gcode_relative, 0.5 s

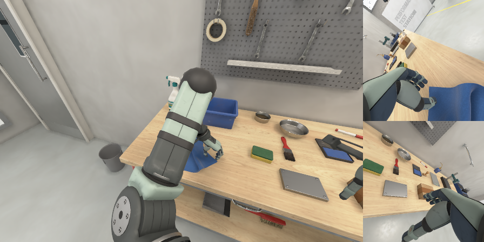R 530 55 266, 0 0 -100, 100 0 0, 81, tips 13 -10 103, 18 89 104, 3 90 105, -11 90 102. L 409 405 46, 1 1 -100, -74 67 0, 35, tips 13 -16 104, 17 -63 105, 4 -63 105, -10 -63 102. Camera 93 80 583, 35 72 -60, 90 -43 0

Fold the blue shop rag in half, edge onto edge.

T1 G91 G1 X-0.3 Y0.6 Z0.1
T2 G91 G1 X-0.1 Y-1.1 Z-0.3 A0.0 B0.0 C0.0 S34.5
